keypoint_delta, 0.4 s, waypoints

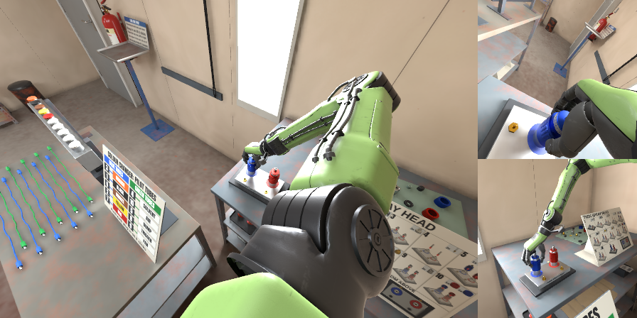R 58 649 520, 1 100 0, -69 0 72, 37, tips 14 19 124, 24 70 125, 6 72 125, -10 42 56. Base. Head -52 50. Camera 1587, 0 76 64, 100 0 0

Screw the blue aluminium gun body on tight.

R502500501481500503519500494t503517497i499493498m500493498r500501500 B500500500
